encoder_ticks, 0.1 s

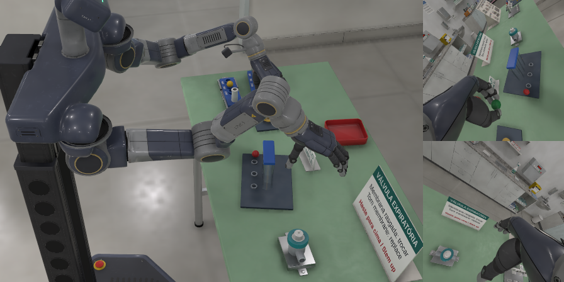R joints -11 87 32 68 -32 -109 -25, 620 -253 1226, 0 0 -100, 100 0 0, 96, tips 15 -12 123, 21 106 124, 4 106 125, -13 107 122, -28 104 102. L joints 58 62 -57 82 78 -85 -38, 535 287 1002, 1 0 -100, -64 77 -1, 16, tips 15 -31 124, 24 -63 125, 6 -62 125, -10 -43 56, -22 -42 51. Torso joints 605. Base. Camera 409 -1283 2204, -2 75 -66, 100 2 0
1923,3042,2407,2826,1687,811,1766,96,15,-12,123,21,106,124,4,106,125,-13,107,122,-28,104,102,2703,2752,1401,2985,2937,1080,1619,16,15,-31,124,24,-63,125,6,-62,125,-10,-43,56,-22,-42,51,605,0,0,2048

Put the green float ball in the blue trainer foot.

1922,3042,2406,2826,1687,812,1766,96,15,-12,123,21,106,124,4,106,125,-13,107,122,-28,104,102,2789,2717,1410,3016,2904,1074,1634,1,17,-45,120,23,-55,123,6,-56,123,-10,-43,55,-22,-42,51,605,0,0,2048
